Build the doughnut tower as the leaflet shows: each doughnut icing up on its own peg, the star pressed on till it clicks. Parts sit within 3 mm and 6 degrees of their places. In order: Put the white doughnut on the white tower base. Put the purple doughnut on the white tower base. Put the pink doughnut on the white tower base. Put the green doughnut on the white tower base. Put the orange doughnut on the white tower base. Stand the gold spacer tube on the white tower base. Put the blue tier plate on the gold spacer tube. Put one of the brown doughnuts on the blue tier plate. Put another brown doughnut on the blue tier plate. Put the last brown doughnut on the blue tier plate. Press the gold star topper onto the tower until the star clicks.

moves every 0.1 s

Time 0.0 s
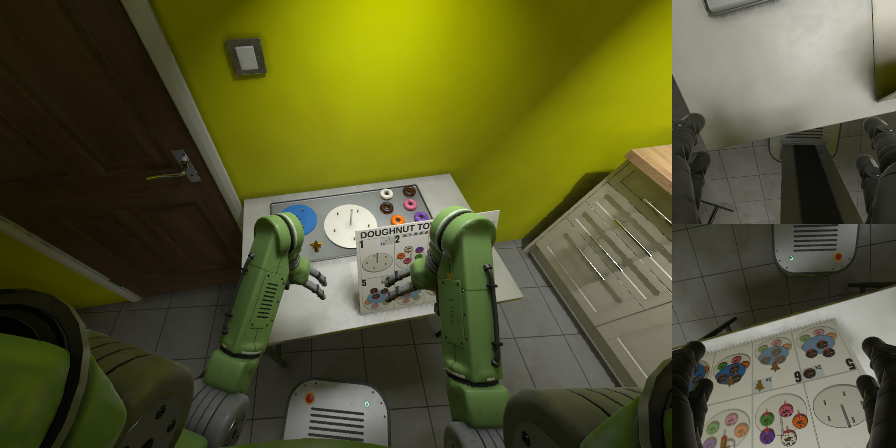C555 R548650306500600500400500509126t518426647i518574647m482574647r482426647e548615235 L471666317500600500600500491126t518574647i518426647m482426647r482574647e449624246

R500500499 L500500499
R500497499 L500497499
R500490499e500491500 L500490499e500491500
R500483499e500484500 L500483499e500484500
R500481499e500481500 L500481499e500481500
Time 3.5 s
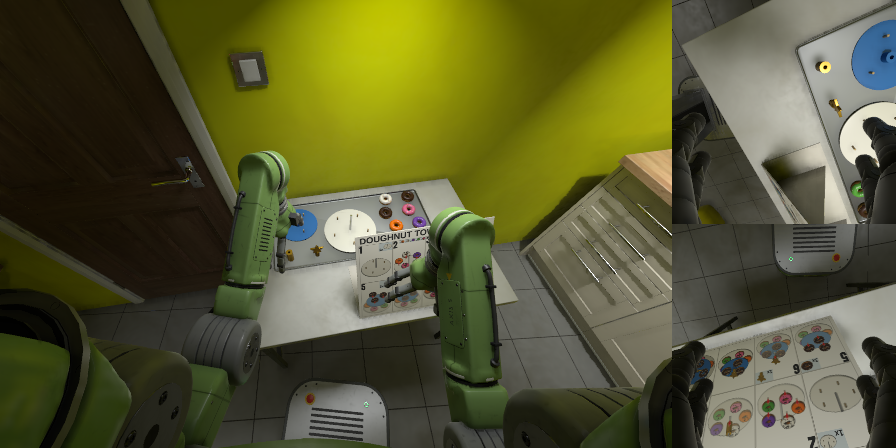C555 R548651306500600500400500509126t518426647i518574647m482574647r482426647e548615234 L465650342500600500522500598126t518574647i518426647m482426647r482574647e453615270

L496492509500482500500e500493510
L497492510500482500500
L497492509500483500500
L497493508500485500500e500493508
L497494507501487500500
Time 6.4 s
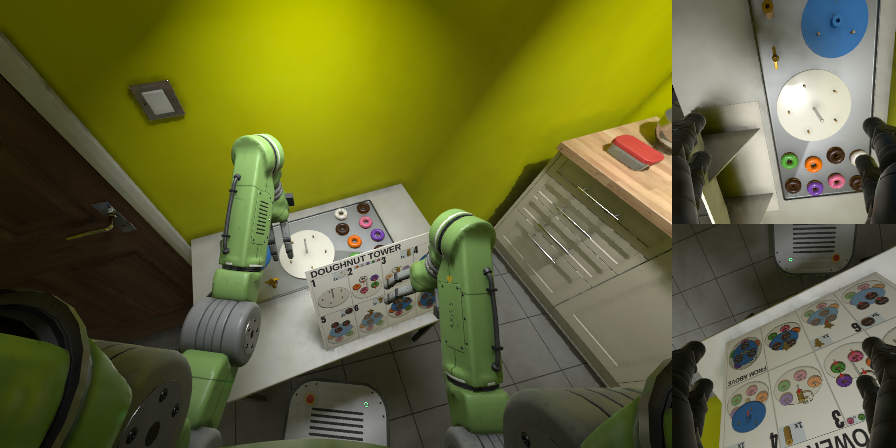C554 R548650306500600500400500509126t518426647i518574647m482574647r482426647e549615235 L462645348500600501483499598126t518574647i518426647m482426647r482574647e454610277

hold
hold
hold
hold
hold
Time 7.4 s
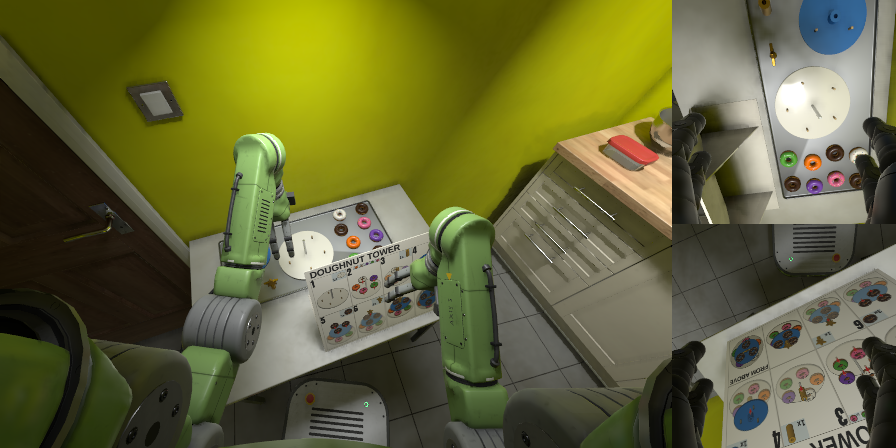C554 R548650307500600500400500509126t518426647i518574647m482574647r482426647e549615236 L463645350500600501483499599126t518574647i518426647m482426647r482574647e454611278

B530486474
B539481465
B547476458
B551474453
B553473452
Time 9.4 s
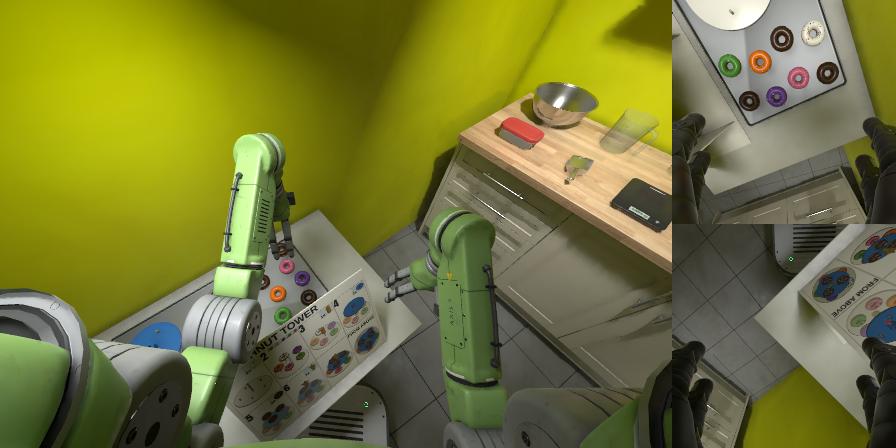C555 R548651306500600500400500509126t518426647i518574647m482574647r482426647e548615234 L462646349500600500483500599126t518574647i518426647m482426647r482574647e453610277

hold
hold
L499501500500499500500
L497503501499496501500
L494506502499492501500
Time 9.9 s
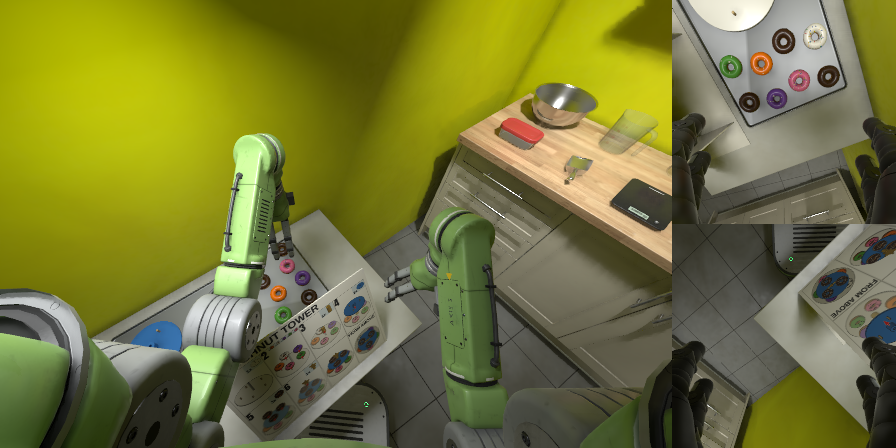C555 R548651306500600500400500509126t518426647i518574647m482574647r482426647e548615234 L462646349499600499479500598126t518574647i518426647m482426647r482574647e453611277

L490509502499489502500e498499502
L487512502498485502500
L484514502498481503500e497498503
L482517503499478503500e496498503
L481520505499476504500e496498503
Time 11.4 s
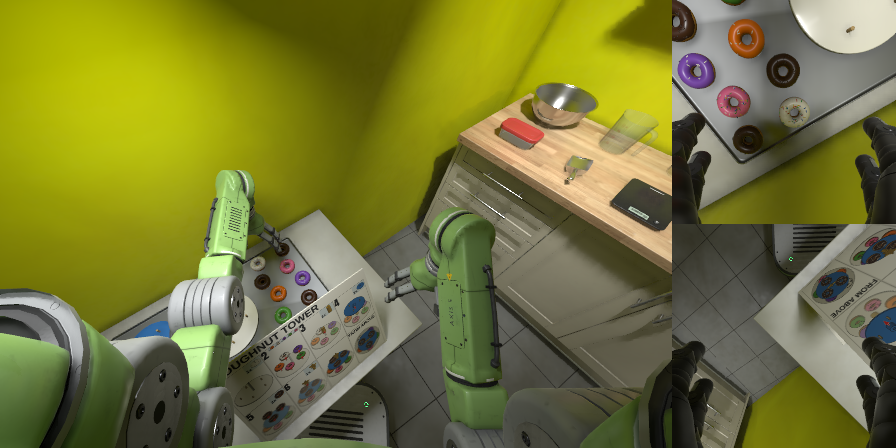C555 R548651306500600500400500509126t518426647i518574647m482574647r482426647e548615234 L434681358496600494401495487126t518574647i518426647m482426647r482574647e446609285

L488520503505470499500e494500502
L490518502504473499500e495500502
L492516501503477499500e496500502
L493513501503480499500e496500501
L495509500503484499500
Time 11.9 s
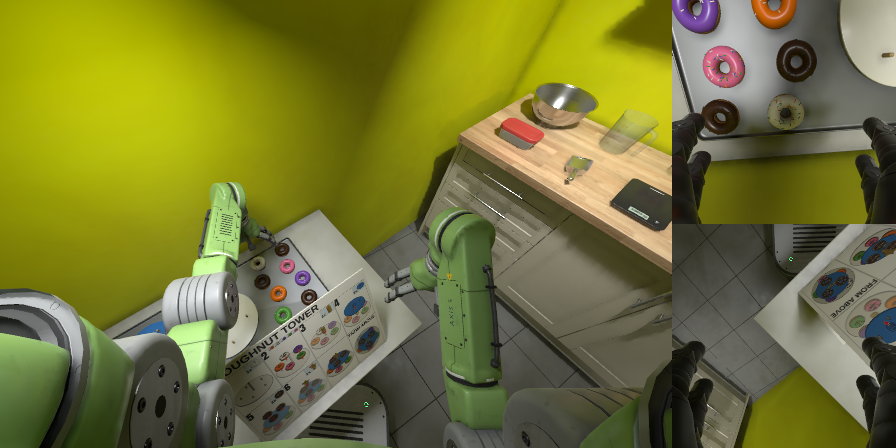C555 R548651306500600500400500509126t518426647i518574647m482574647r482426647e548615234 L429690360500600499416499446126t518574647i518426647m482426647r482574647e443609286

L497506500502489499500e498499500
L498503499501494500500
hold
L500499499
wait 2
L500501499t500494500i500506500m500506500r500494500
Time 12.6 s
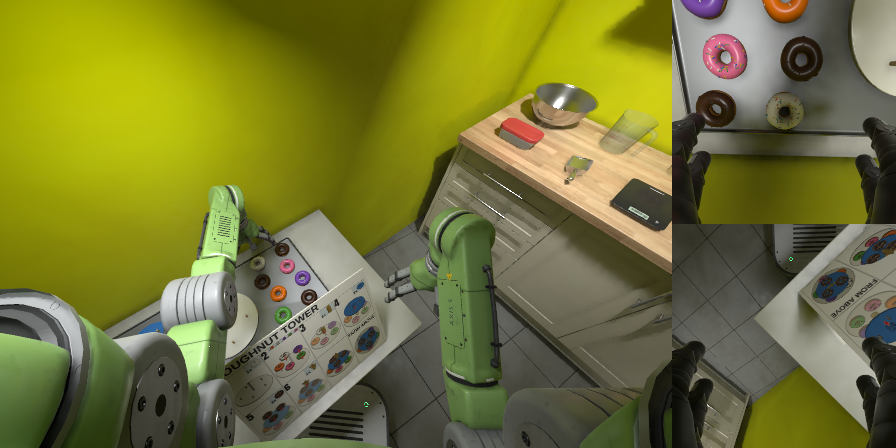C555 R548651306500600500400500509126t518426647i518574647m482574647r482426647e548615234 L428691360500600500420500440126t518574647i518426647m482426647r482574647e443609286

L500503499t500489500i500511500m500511500r500489500
Re500499501 L499507499t500489500i500511500m500511500r500489500e499509501
L499511499t500491500i500511500m500511500r500489500
L499514499t500494500i500511500m500511500r500489500
L499514500t500495500i500511500m500511500r500489500
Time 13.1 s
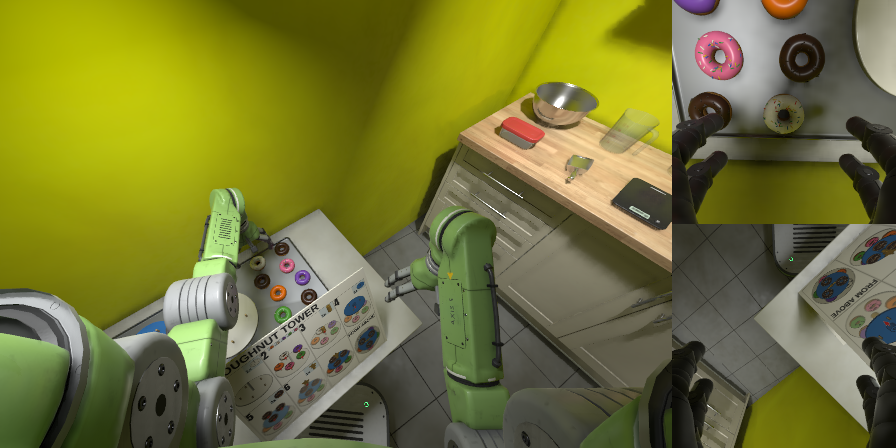C555 R548650306500600500400500509126t518426647i518574647m482574647r482426647e548614234 L428695360500600500420500440100t518559647i518443647m482443647r482557647e442611287

L499516499t500495500i500511500m500511500r500489500
L499516499t500493500i500511500m500511500r500489500
L500516499t500492500i500511500m500511500r500489500
L500515499t500491500i500511500m500511500r500489500
L500515499t500491500i500505500m500505500r500495500
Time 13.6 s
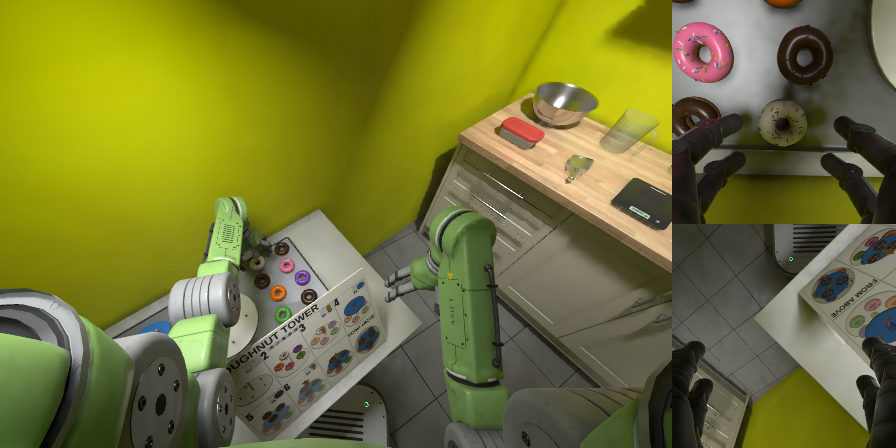C555 R548650306500600500400500509126t518426647i518574647m482574647r482426647e548614234 L427704360500600500420500440072t518548647i518460647m482460647r482540647e442615289

L500515498t500491500i500504500m500504500r500496500
L501515499t500492500
L501513499t500498499i500508499m500508499r500492499
L501511499t500490498i500519496m500519496r500481496
L500509499t500497500i500503500m500503500r500497500
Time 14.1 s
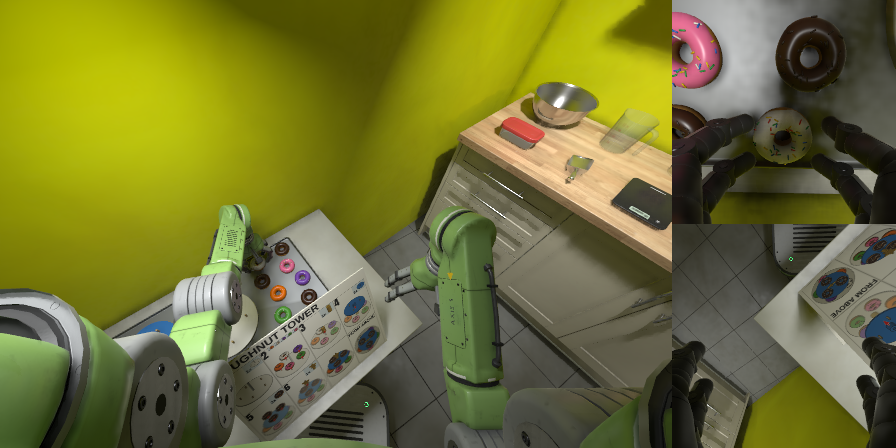C555 R548650306500600500400500509126t518426647i518574647m482574647r482426647e548614234 L428711360500600500420500440050t518536646i518471646m482471646r482529646e441617290

L500507499t500500501i500493501m500493501r500507501
L500506498t500503501i500488502m500488502r500511502
hold
Li500498500m500498500
hold
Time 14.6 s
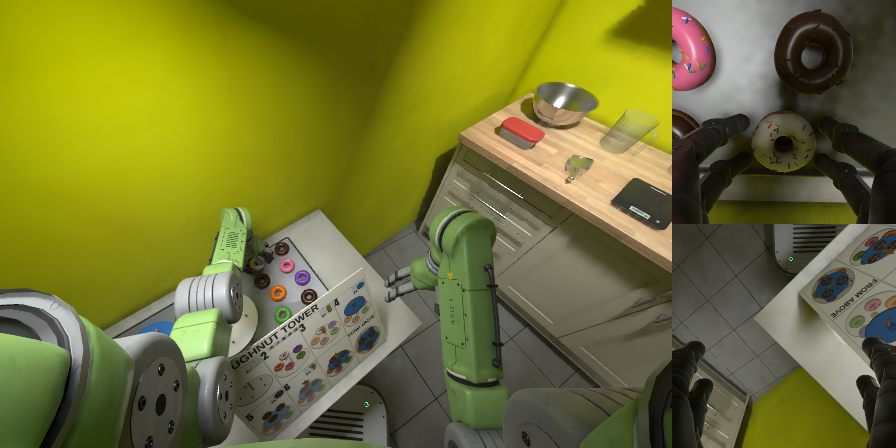C555 R548650306500600500400500509126t518426647i518574647m482574647r482426647e548614234 L427714360500600500420500440056t518536647i518464647m482464647r482536647e441618291

hold
hold
hold
L501501500
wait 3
L500501498
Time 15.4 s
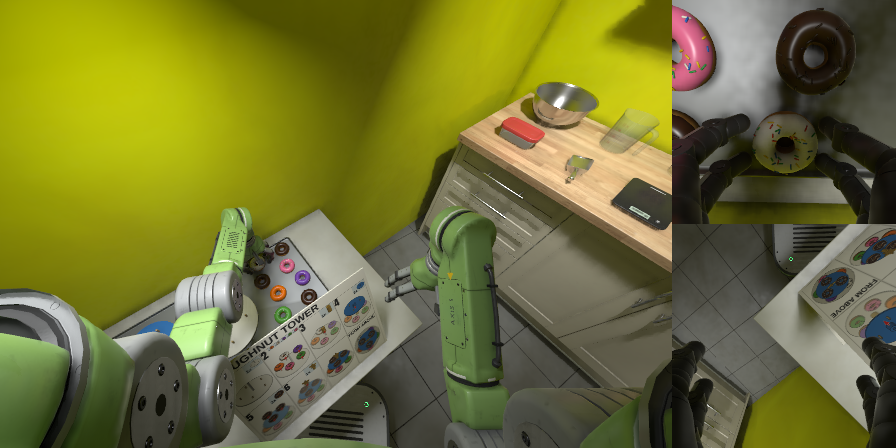C555 R548650306500600500400500509126t518426647i518574647m482574647r482426647e548614234 L428714360500600500420500440056t518536647i518464647m482464647r482536647e441618291

L500502497500499499500t500497500i500503500m500503500r500497500
Lt500495500i500505500m500505500r500495500
Lt500495500i500505500m500505500r500495500
Lt500494500i500505500m500505500r500494500
Lt500494500i500505500m500505500r500494500
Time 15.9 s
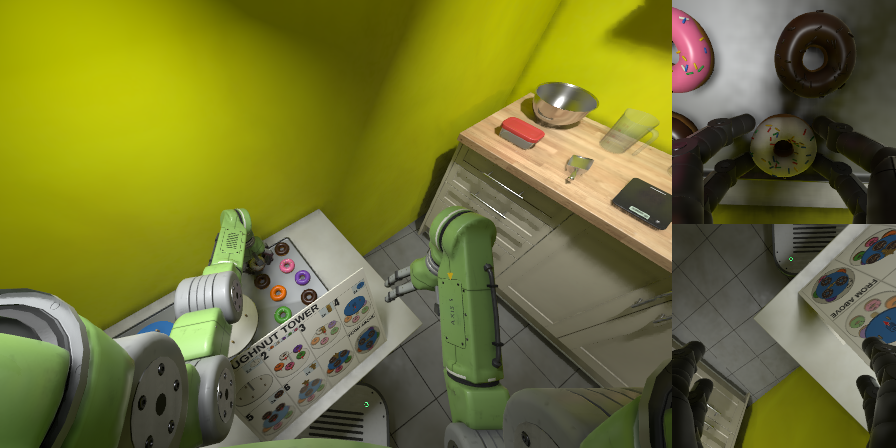C555 R548650306500600500400500509126t518426647i518574647m482574647r482426647e548614234 L428715359501600500420500440045t518530647i518469647m482469647r482531647e441619291

Lt500494500i500505500m500505500r500494500
Lt500500499i500505500m500501500r500498500
Lt500496499i500505499m500505499r500495499
Lt500491498i500511497m500512497r500489497
Lt500487496i500516495m500518495r500482494
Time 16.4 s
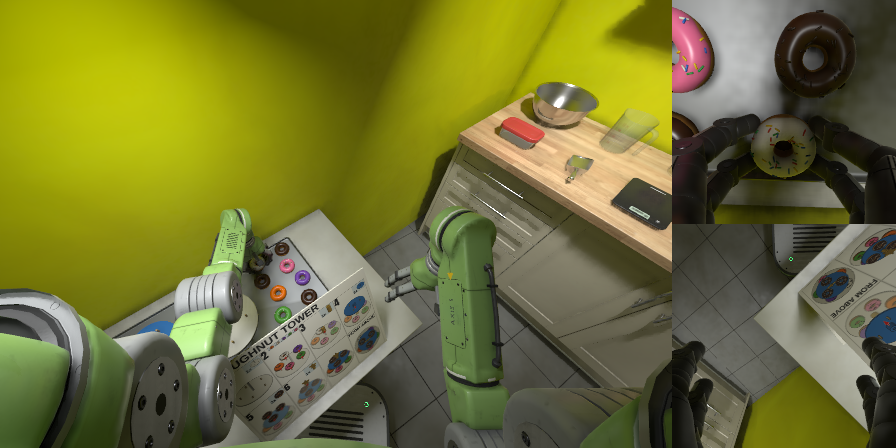C555 R548650306500600500400500509126t518426647i518574647m482574647r482426647e548614234 L428715359501600500420500440038t519526647i518473647m482471647r482528647e441619291

Lt500488496i500516495m500518495r500482494
hold
L500495499t500494499i500512497m500511497r500486496
L500491499t500498500i500509498m500506499r500489498
L500486500i500509498m500504499r500489497
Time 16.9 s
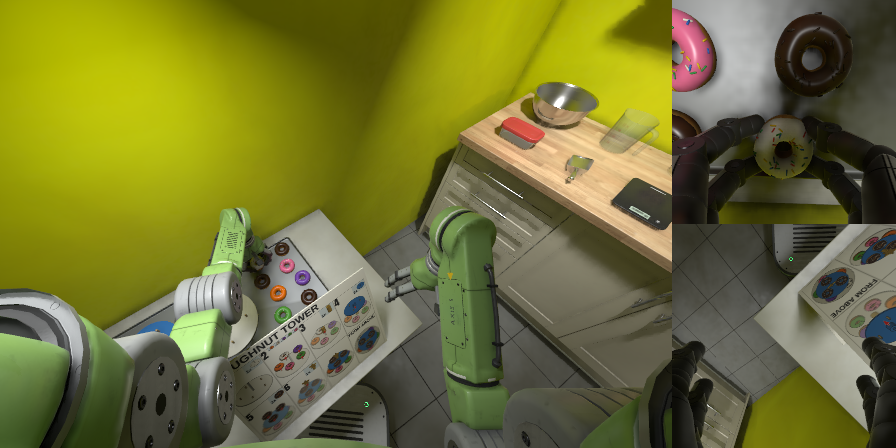C555 R548650306500600500400500509126t518426647i518574647m482574647r482426647e548614234 L428713359501600500420500439028t519520645i518476646m482478645r482524646e441618290

Re500499501 L501483499e502500494
L500478498i500508498r500490497
L498477496t499497499m500505499
L493479490t499496499i500509497m500507498r500488497
L489484482500499500500t500495498i500511496m500509497r500487496
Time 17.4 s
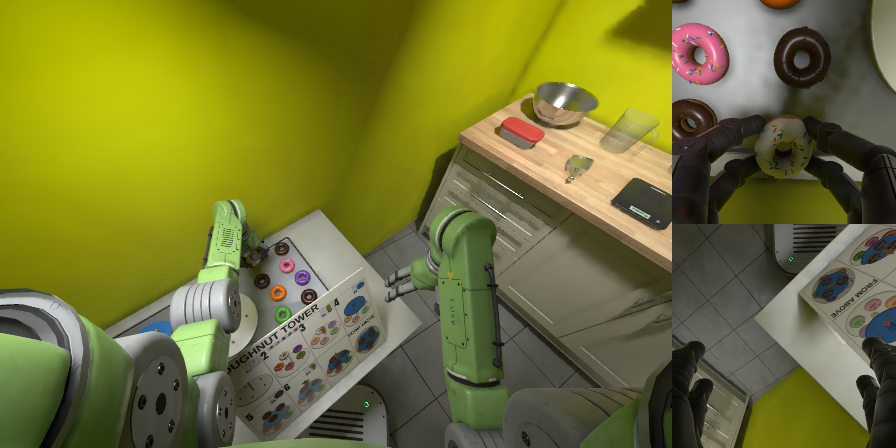C555 R548650306500600500400500509126t518426647i518574647m482574647r482426647e548614234 L426703358501600500420501440027t518521645i518477645m482478645r482523646e442617286

L483490475500498500500t500495498i500512496r500486496
L479496470500498500500
L476499467499498500500
L476499466499498500500
L477499466499497500500r500487496
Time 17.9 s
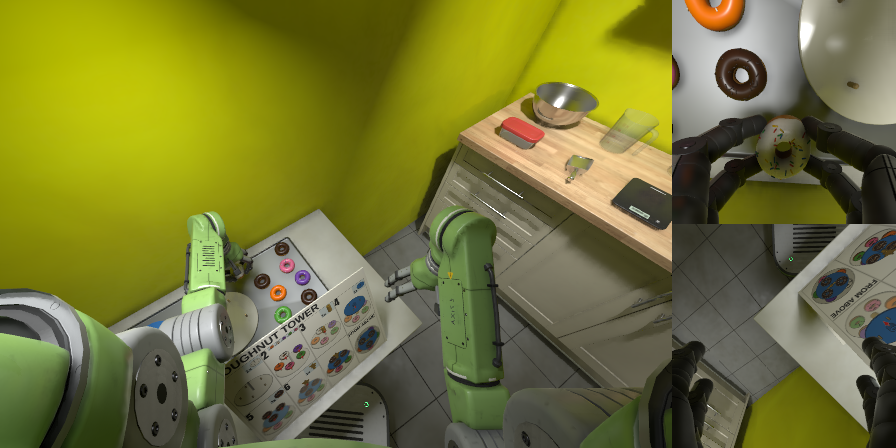C555 R548650306500600500400500509126t518426647i518574647m482574647r482426647e548614234 L416701343501600500422501437026t519520645i518478645m482478645r482522645e441617273

L477500467
L477499467500498501500
L477499467500498501500
L478500467e501496484
L479501469499498500500i500510497
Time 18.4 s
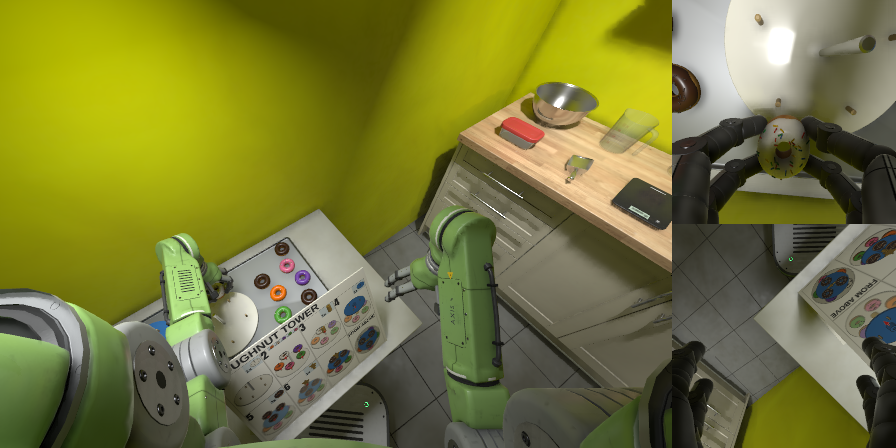C555 R548650306500600500400500509126t518426647i518574647m482574647r482426647e548614234 L403701327501600501425501434026t518520645i518479645m482478645r482522645e441618262

L481503472
L484504475t500497499i500508498m500507498r500490497
L487503480t500498500i500506499m500505499r500492498
L489503484t500499500i500505499m500504499r500493498
L491502488500500501500
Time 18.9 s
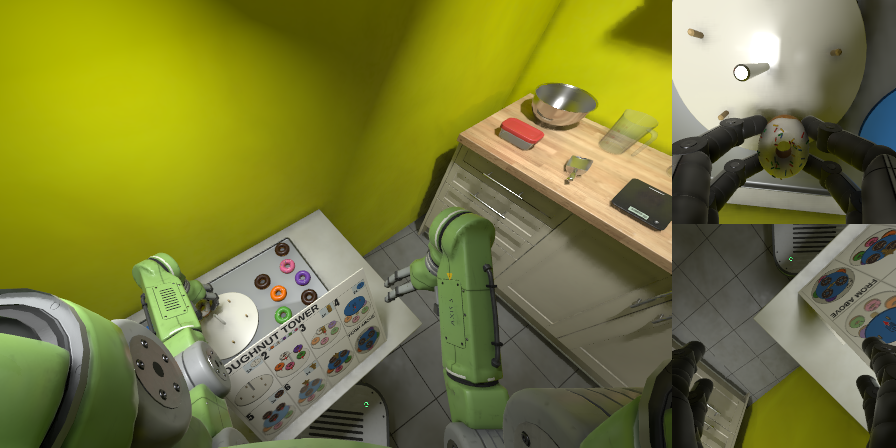C555 R548650306500600500400500509126t518426647i518574647m482574647r482426647e548615234 L395703315501600500426501433026t519521645i518478645m482478645r482522646e442618258

L494502491
L497501494
L500500497
hold
hold
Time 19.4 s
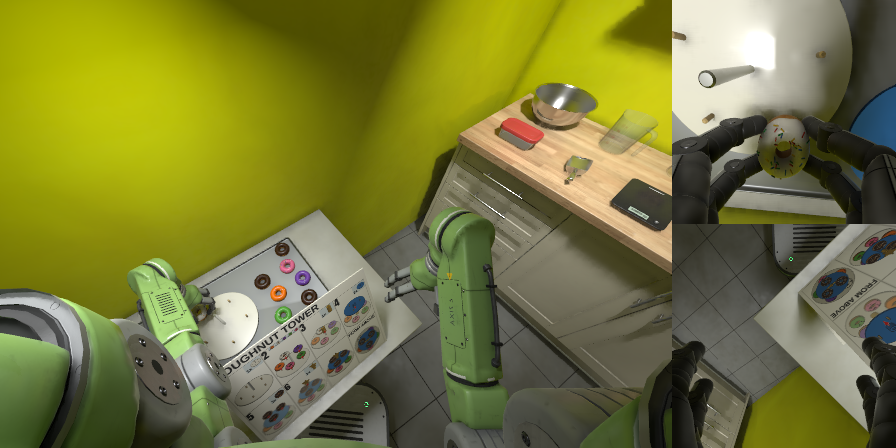C555 R548650306500600500400500509126t518426647i518574647m482574647r482426647e548615234 L394704313501600500426501433026t519521645i518478645m482477645r482522646e442618257

L500501500i500504498m500503499r500494498
L500503500t500501500i500502499m500501500r500497499
L500506499i500500499m500499500r500498499
L500507499t500502500i500499500r500499499
L500508499m500499500r500500499
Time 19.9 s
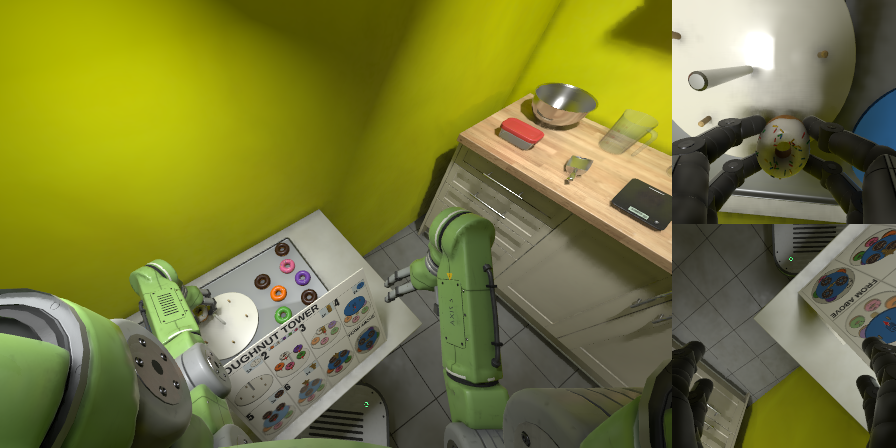C555 R548650306500600500400500509126t518426647i518574647m482574647r482426647e548615234 L394706313501600500426500433029t519522645i518477645m482476645r482522645e441619258

L500507500
L500508499t500498500i500502500m500502500r500498500
L500507500
L500507500
L501506499
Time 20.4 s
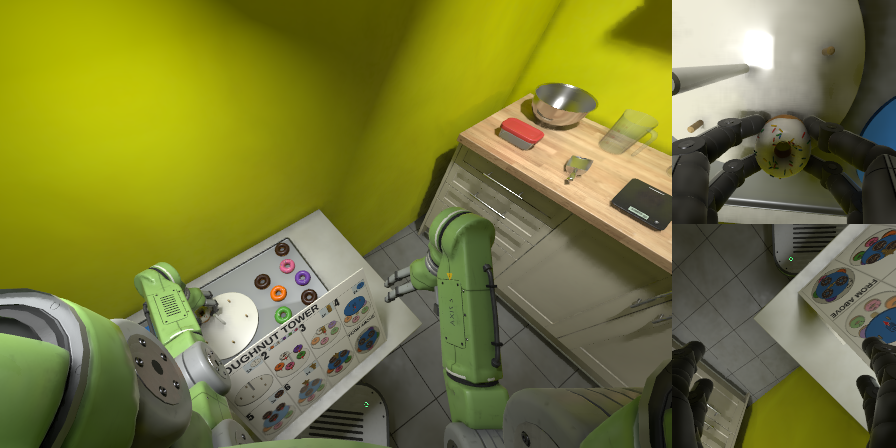C555 R548650306500600500400500509126t518426647i518574647m482574647r482426647e548615234 L393710313501600500426500433029t519522646i518477645m482476646r482522645e441621259

L501505499
L500503499
hold
hold
hold
L501501499m500501500
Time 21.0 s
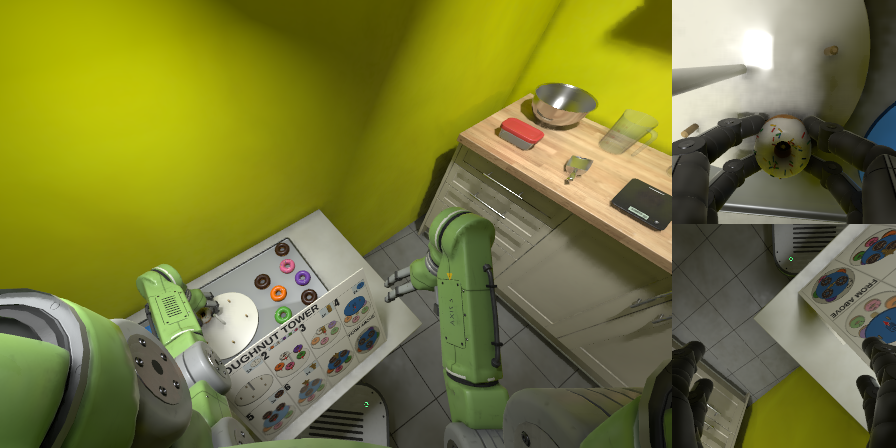C555 R548650306500600500400500509126t518426647i518574647m482574647r482426647e548615234 L393712313501600500426500433029t519522646i518477645m482476646r482522645e441621259

L502502499500501501500
L501502499
L501501499
L500501500
Li500501500r500499500
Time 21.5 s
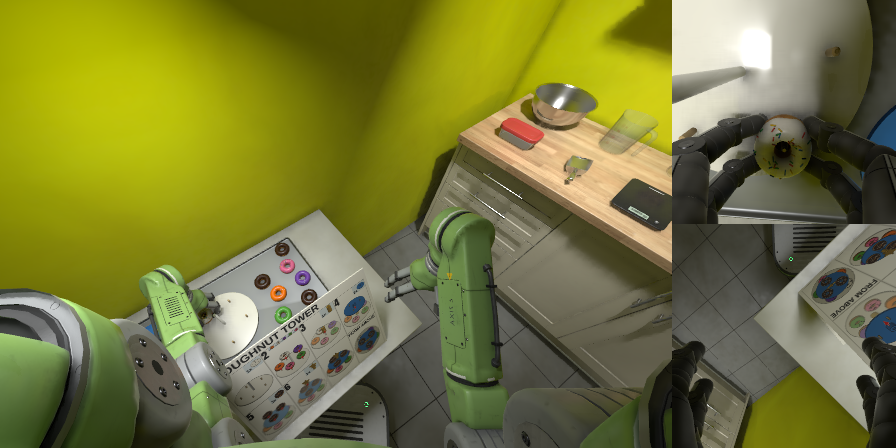C555 R548650306500600500400500509126t518426647i518574647m482574647r482426647e548615234 L394713313500600500425500434029t519522646i518477645m482476646r482522645e441622259

Lt500499500m500501500
Lt500501500i500499500m500499500r500501500
Lt500502500i500498500m500498500
Lt500502500i500497500m500497500r500502500
Lt500503500i500497500m500496500r500503500
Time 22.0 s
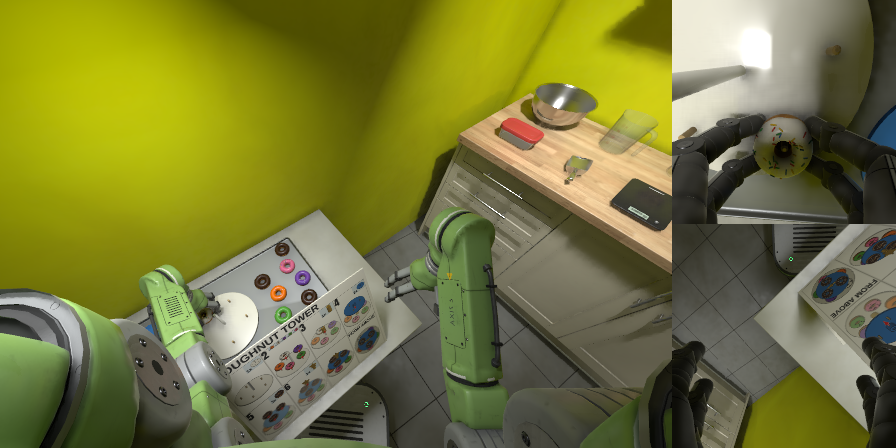C555 R548650306500600500400500509126t518426647i518574647m482574647r482426647e548615234 L393713313500600500425500434032t519524646i518475645m482475646r482524646e441622259

Lt500506500i500493500m500493500r500506500
Lt500511501i500486501m500486501r500511501
Lt500510501i500485501m500486501r500510501
Li500487501m500487501r500508501
Li500491500m500491500r500506500
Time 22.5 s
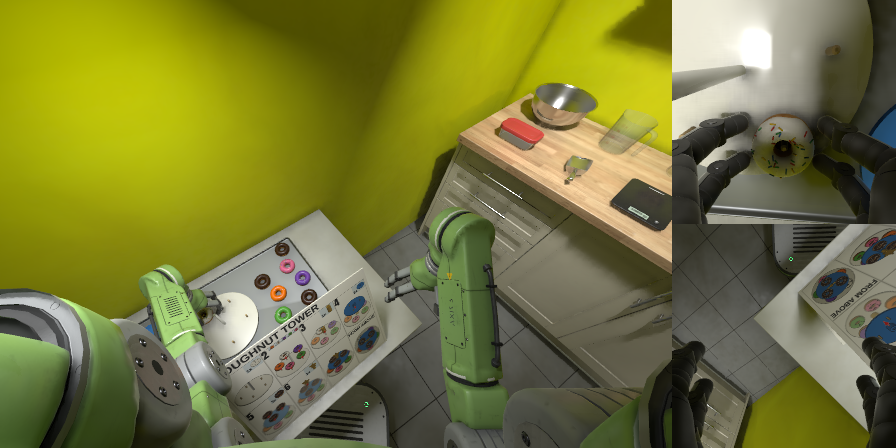C555 R548650306500600500400500509126t518426647i518574647m482574647r482426647e548615234 L393713313500600500425500434059t519536647i518461646m482461646r482535647e441622259

Lt500501500i500494500r500502500
Li500497500m500498500
Li500499501
Li500504501m500504501
Li500505500m500505500
Li500505500m500505500
L500500499i500505500m500505500
L500496498
